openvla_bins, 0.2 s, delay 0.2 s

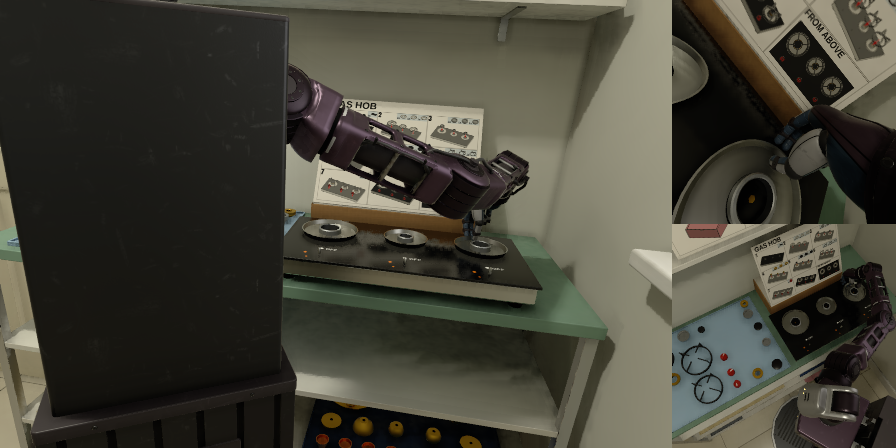R 328 27 1037, -7 96 27, -9 -28 96, 16, tips 13 25 104, 20 54 105, 5 54 106, -8 34 52, -18 33 46. Base. Camera 417, 6 -94 -33

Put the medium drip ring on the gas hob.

129 126 127 128 128 128 77 128 127 128 128 129 128 128 129 128 128 128 128 128 128 129 128 128 128
